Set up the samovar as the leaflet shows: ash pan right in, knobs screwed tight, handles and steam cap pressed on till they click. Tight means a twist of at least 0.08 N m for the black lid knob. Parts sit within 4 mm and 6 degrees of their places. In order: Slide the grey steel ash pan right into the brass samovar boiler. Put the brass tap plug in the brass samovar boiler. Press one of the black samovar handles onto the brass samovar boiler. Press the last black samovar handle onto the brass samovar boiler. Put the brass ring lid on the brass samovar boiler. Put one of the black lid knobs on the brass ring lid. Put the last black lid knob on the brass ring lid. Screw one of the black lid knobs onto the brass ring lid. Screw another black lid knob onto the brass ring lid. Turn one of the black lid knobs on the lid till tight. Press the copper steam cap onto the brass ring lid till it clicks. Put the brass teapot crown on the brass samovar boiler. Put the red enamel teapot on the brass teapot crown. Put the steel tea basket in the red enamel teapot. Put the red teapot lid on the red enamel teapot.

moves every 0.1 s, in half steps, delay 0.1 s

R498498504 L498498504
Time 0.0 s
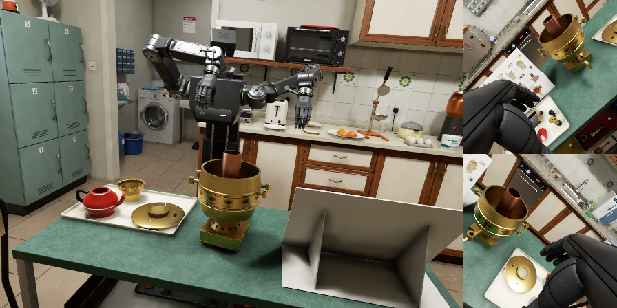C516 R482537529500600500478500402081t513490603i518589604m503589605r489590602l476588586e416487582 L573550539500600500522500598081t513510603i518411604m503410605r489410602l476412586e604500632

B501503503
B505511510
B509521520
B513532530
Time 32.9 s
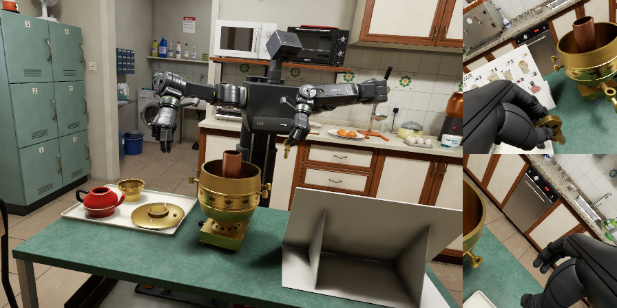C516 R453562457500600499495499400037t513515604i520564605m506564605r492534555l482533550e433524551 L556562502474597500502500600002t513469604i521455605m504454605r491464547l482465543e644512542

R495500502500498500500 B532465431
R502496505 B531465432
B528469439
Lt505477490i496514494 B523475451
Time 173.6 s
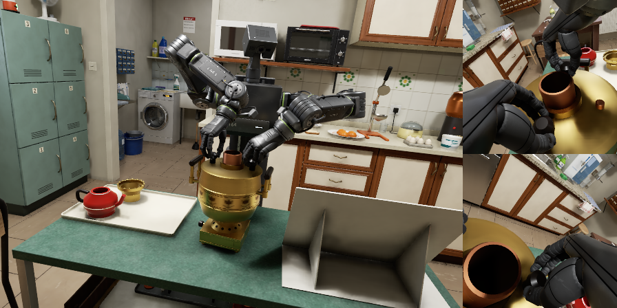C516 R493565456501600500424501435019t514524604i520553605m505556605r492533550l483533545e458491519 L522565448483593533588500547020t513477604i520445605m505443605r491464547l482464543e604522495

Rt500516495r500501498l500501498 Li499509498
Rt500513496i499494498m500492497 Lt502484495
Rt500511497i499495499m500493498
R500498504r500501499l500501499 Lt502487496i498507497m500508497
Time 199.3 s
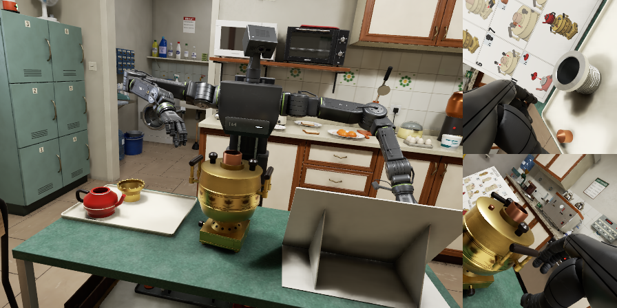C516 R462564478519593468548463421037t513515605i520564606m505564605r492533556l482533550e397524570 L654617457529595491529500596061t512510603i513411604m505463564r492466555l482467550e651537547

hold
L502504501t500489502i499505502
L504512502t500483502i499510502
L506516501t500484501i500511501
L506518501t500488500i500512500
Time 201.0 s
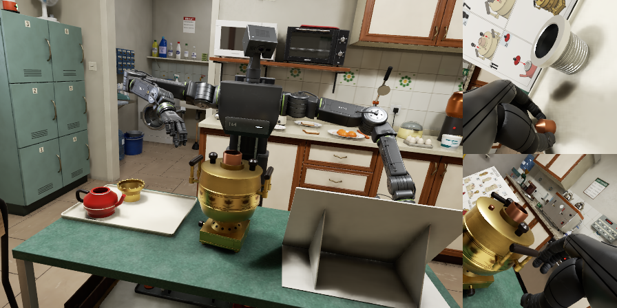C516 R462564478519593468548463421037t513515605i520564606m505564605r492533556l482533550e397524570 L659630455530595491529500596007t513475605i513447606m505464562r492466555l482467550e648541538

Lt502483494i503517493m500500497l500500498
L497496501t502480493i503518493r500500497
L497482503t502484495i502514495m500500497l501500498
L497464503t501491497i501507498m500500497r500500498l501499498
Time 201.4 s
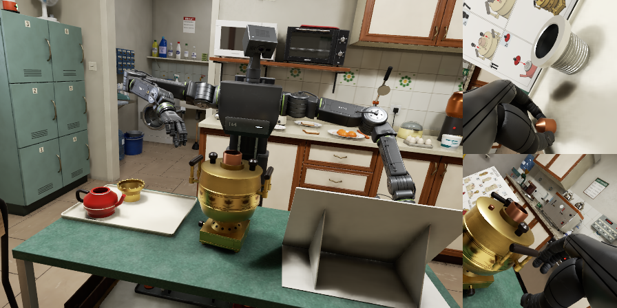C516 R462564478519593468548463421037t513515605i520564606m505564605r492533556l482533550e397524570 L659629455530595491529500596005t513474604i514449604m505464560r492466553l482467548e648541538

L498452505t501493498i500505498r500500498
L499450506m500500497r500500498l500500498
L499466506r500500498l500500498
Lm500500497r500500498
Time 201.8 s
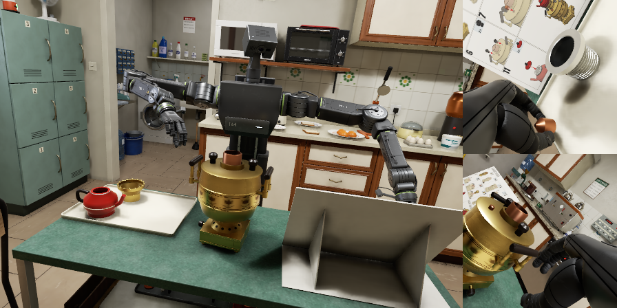C516 R462564478519593468548463421037t513515605i520564606m505564605r492533556l482533550e397524570 L659622456530595491529500596006t513474604i513448604m505464556r492466551l483466546e650539543

hold
Lm500499498r500499498l500499498
hold
L499496502
L499484502
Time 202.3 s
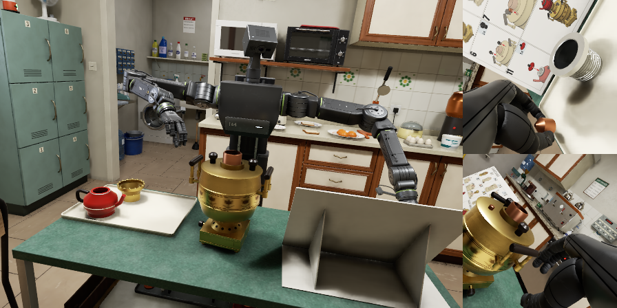C516 R462564478519593468548463421037t513515605i520564606m505564605r492533556l482533550e397524570 L659621456530595491529500596006t513474604i513448604m505463553r492466548l482465543e650538544

L497468501m500499499r500499499
L483446503500502500500
L460430506500506500500
L426426509500510500500
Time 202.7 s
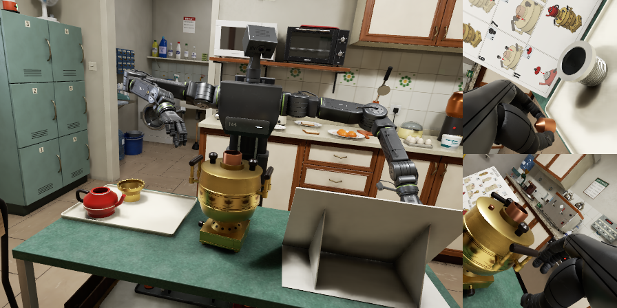C516 R462564478519593468548463421037t513515605i520564606m505564605r492533556l482533550e397524570 L657615456530595491530500595007t513474604i513448604m505462552r492465547l482465543e651538546

L397430511498512499500t501491498i502509498r499499500
L383440511498516499500t501489497i502511497
L379448511498518499500t501487496i502513496
L377452511500518500500t501486495i502515495
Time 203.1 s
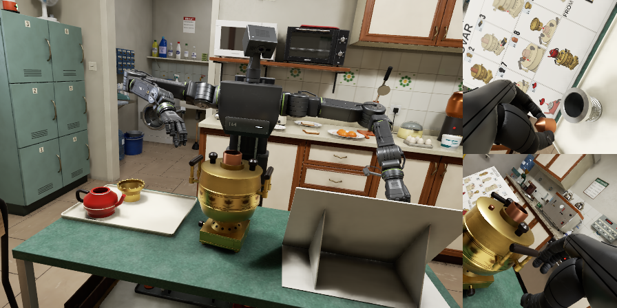C516 R462564478519593468548463421037t513515605i520564606m505564605r492533556l482533550e397524570 L643604457530595488536501593006t513474604i514448605m505462552r491464547l482465543e652536552

L372452511500520500500t502484494i503517494
L368448511499520502500t502483493i503517493
L365448512499522502500t502482494i502518493
L366450510500522500500
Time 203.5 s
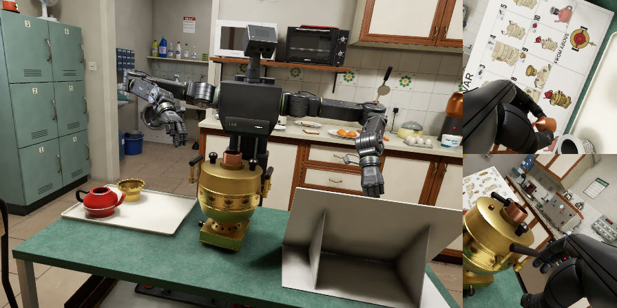C516 R462564478519593468548463421037t513515605i520564606m505564605r492533556l482533550e397524569 L618595459528595484548501588005t513473603i514449605m505462552r491464547l482465543e652536551

L367452508500524500500
L372452506498524499500
L378450509497524501500
Re501502498 L377450511497524501500t502485495i503515494e475484434
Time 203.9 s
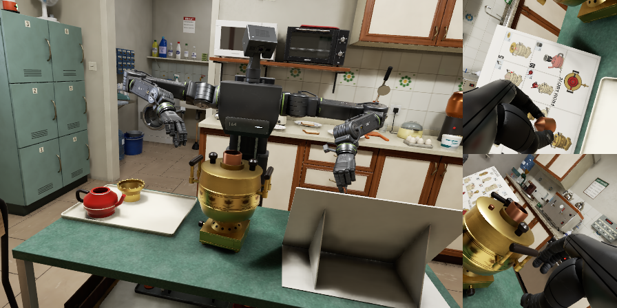C516 R462564478519593468548463421037t513515605i520564606m505564605r492533556l482533550e397524569 L595586460526594479560501580005t513473604i513449605m505462552r491464547l482465543e650535542

L373450513499522502500t501492497i501509497l500499500
L371448514500522500500t501494498i501507498
L370448516500522500500
L374450516497524501500
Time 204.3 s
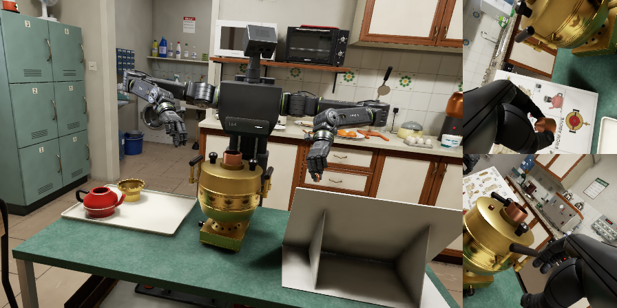C516 R462564478519593468548463421037t513515605i520564606m505564605r492533556l482533550e397525570 L573577462523594475570502571006t513474604i513448605m505462552r491464547l482464543e645532530

L376454517497524501500e439468420
L378454518497522501500t501491498i501509498e432466421
L375452519497520501500t501492498i501507498e423464422
L374452516499520502500e414468424
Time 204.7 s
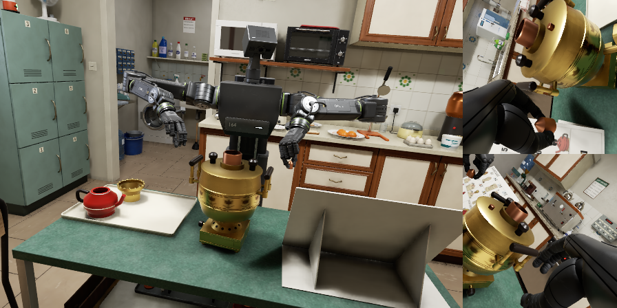C516 R462564478519593468548463421037t513515605i520564606m505564605r492533556l482533550e397525570 L551569465519594471579503561006t513474604i513448605m505462552r491464547l482464543e634527515

L373454513499518502500t501493498i501508497e407466428
L372456511499518502500t501492498i502509497
L373460513497516501500t501490497i502511496
L384474514497514501500t501487496i502512496
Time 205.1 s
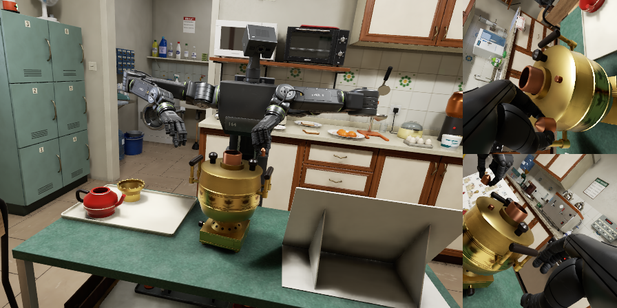C516 R462564478519593468548463421037t513515605i520564606m505564605r492533556l482533550e397524570 L528561467516594469585503552006t513474604i513448605m505462552r491464547l482464543e618521502

L403490511497512501500t501485495i502514495
L438510507t502483494i503516494
L470520504t502482493i503518493
L494520504
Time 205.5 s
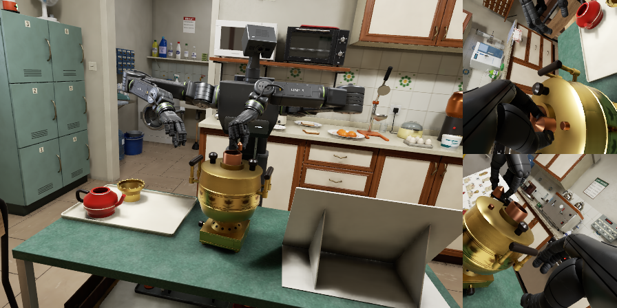C516 R462564478519593468548463421037t513515605i520564606m505564605r492533556l482533550e397524570 L512560468514593467588503547005t513473604i514449605m505462552r491464547l482464543e602519495

Lt501489497i500512496e498500499
Lt501494499i500507498r500500499
L502498501i501507498
hold
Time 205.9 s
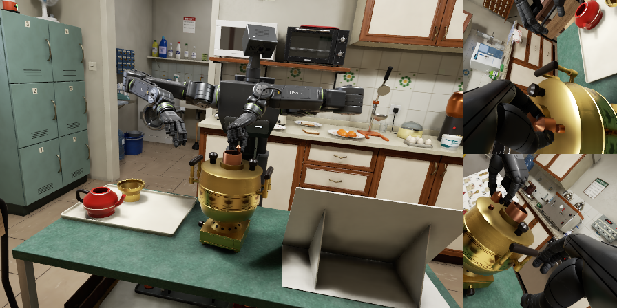C516 R462564478519593468548463421037t513515605i520564606m505564605r492533556l482533550e397524570 L511562468514593467588504546005t513473604i513449605m505462552r491464547l482464543e601519494

hold
L502500495502500501500
L502502490504500500500
hold
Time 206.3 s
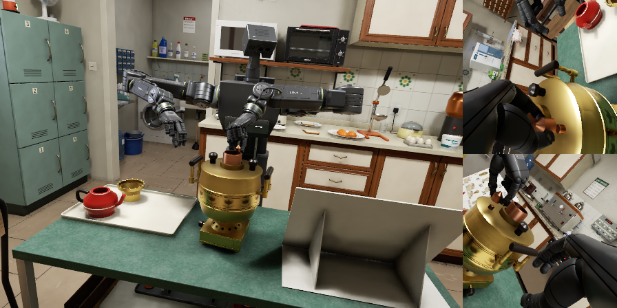C516 R462564478519593468548463421037t513515605i520564606m505564605r492533556l482533550e397524570 L511562468513594467588503546006t513474604i513448605m505462552r491464547l482464543e601519494

hold
L502504501
L504512502
L504518500
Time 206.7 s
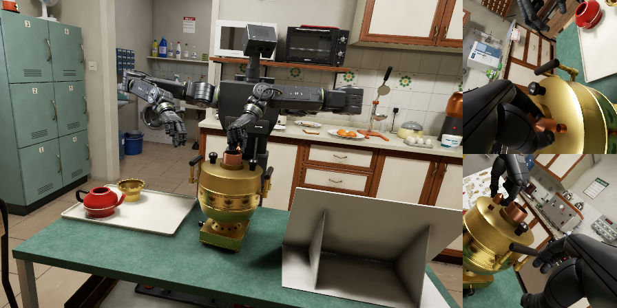C516 R462564478519593468548463421037t513515605i520564606m505564605r492533556l482533550e397524570 L511563467514594469589503546006t513474604i513448605m505462552r491464547l482464543e601520494

L504520500
L504522502
L501522503
L501522503
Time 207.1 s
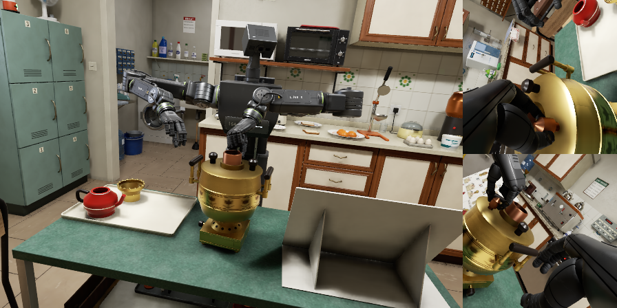C516 R462564478519593468548463421037t513515605i520564606m505564605r492533556l482533550e397524570 L511567467514594469589502546006t513474604i513449605m505462552r491464547l482464543e601522494

L501520503
L501516503
L502512501t503490497i501509497
L503506499t504489496i502511496
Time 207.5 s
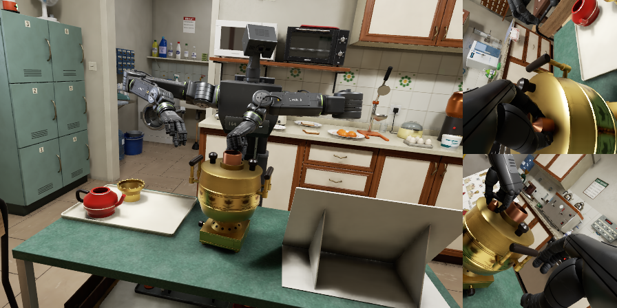C516 R462564479519593468548463421037t513515605i520564606m505564605r492533556l482533550e397524570 L511569467514594468588503547005t511473604i513449605m505462552r491464547l482464543e601523494

L501500498t504486495i502513495
L501492498t505485495i503515495
L500488500t505483494i503515494
L499488502t504481493i503516494
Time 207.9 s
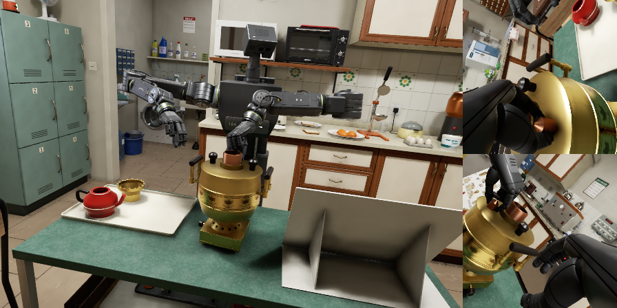C516 R462565478519593468548463421037t513515605i520564606m505564605r492533556l482533550e397524569 L511568466514594469589502546005t512473604i514450604m505462552r491464547l482464543e601523494

Lt502487496i500510497
Lt501493498i499505498
hold
hold
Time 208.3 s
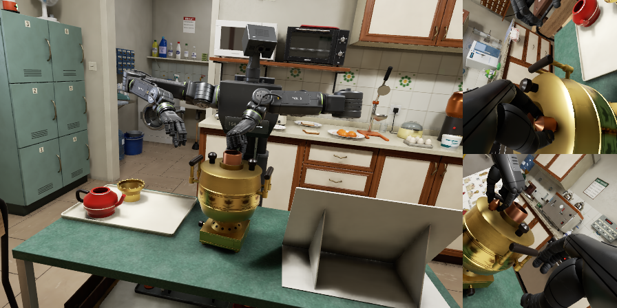C516 R462564479519593468548463421037t513515605i520564606m505564605r492533556l482533550e397524570 L511567466514594469589503546005t513473604i513449605m505462552r491464547l482464543e601523494

hold
hold
L505498502
hold
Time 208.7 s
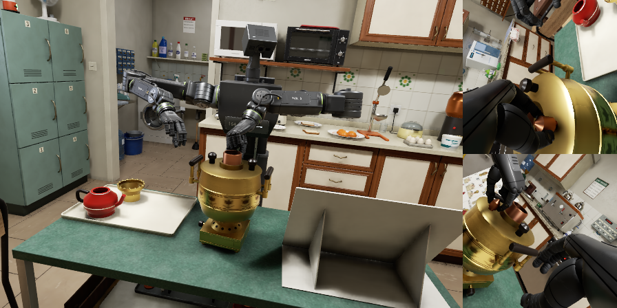C516 R462564478519593468548463421037t513515605i520564606m505564605r492533556l482533550e397524570 L511567466514594469589503546005t513473604i513449605m505462552r491464547l482464543e601522494

hold
hold
L503490503
L503478503
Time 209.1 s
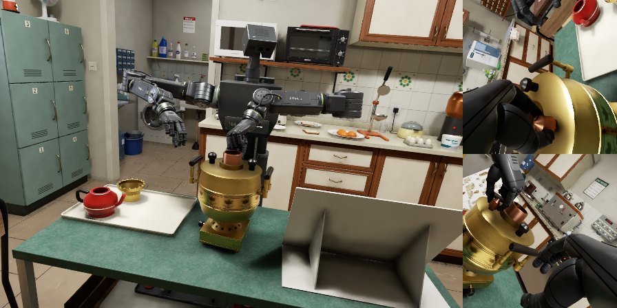C516 R462564478519593468548463421037t513515605i520564606m505564605r492533556l482533550e397524570 L511567466514594469589503546005t514473604i513448605m505462552r491464547l482464543e601522494

L503472503
L504472502
hold
L502490501
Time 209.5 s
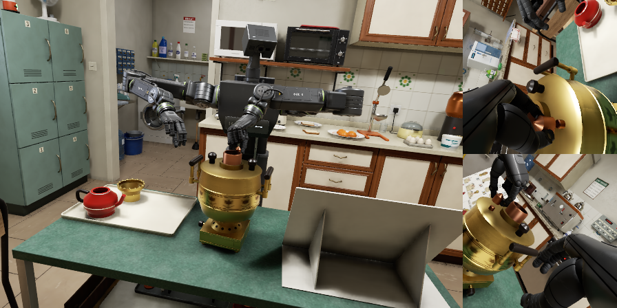C516 R462564479519593468548463421037t513515605i520564606m505564605r492533556l482533550e397524570 L512563467514594469589503546005t514473604i513448605m505462552r491464547l482464543e602521494

hold
hold
hold
L503500503495500502500
L502502505490500502500
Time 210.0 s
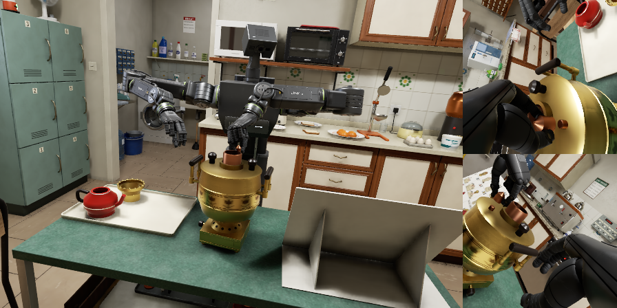C516 R462564478519593468548463421037t513515605i520564606m505564605r492533556l482533550e397524570 L512562466514594469588503546005t514473604i513448605m505462552r491464547l482464543e602520494

L502504505488500503500t500494498i501508498e504500502
L500502504490500502500
L501500503493500501500
L501500503
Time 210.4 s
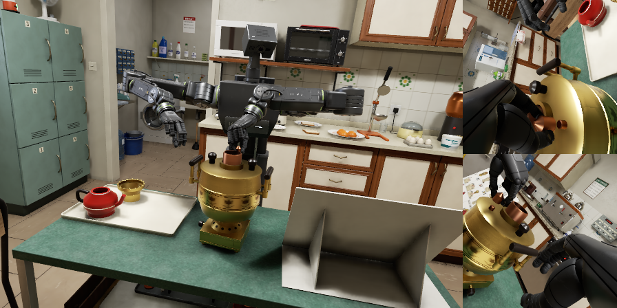C516 R462564478519593468548463421037t513515605i520564606m505564605r492533556l482533550e397524570 L511563467512592463588507546005t513473604i513449605m505462552r491464547l482464543e602520494

L502506501
L502514501
L502520501
L504522502
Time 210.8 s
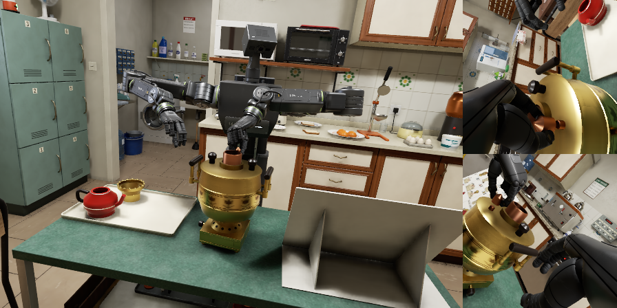C516 R462564478519593468548463421037t513515605i520564606m505564605r492533556l482533550e397524570 L511564467512592462588507546005t513473604i513449605m505462552r491464547l482464543e602521494

L503522503
L503520503
L503520503
L504518502
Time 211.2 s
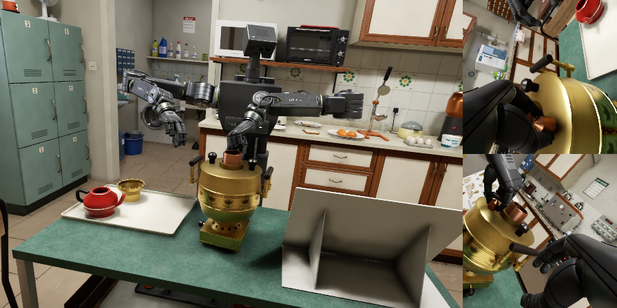C516 R462564478519593468548463421037t513515605i520564606m505564605r492533556l482533550e397524570 L511568467512592462588507546005t513473603i513449605m505462552r491464547l482464543e602523494

L504514502t500492498i501509497
Lt502491498i502512496
L503506497t503490498i503515495
L503500497t504488497i503517494
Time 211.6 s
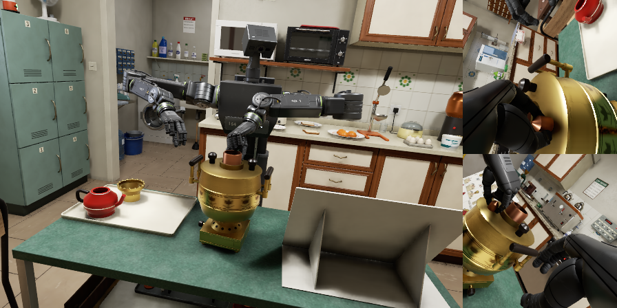C516 R462564479519593468548463421037t513515605i520564606m505564605r492533556l482533550e397524570 L511569467512591461588508546004t511471603i513448605m505462552r491464547l482464543e602524494

L503496497t504487496i503519493
L504492500t503484494i503520492
L504492500i503518492
L504492502499500502500t502485495i503516494
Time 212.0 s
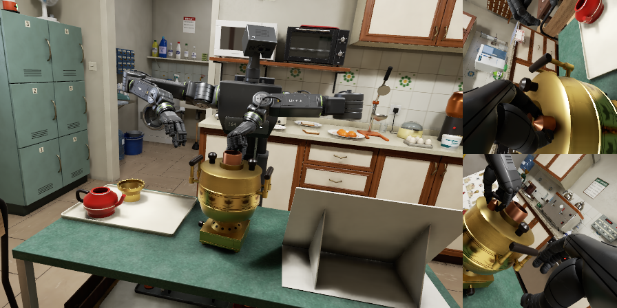C516 R462565478519593468548463421037t513515605i520564606m505564605r492533556l482533550e397524570 L511568466512592462588507546003t513472603i513450605m505462552r491464547l482464543e602524494

Lt501492498i502510497
Lt500494499i501508498
hold
hold
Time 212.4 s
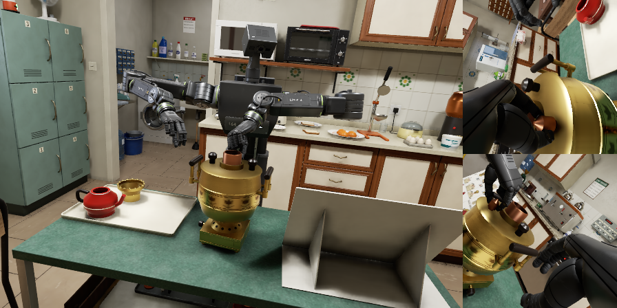C516 R462564479519593468548463421037t513515605i520564606m505564605r492533556l482533550e397524570 L512568467512592462588508546005t513473604i513449605m505462552r491464547l482464543e602523494

L501490503
L503478503
L503470503
L503472503
